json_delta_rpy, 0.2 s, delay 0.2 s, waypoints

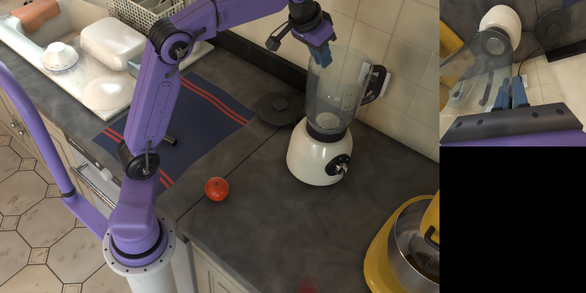R 540 -88 322, 37 -23 -90, 27 95 -14, 10. Camera -216 -473 971, 47 45 -76, 68 -74 -2

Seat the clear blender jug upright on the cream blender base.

{"arm": {"position": {"x": -0.6, "y": -0.5, "z": -1.0}, "rotation": {"roll": -0.8, "pitch": 0.1, "yaw": 0.4}, "grip": 0.46}}
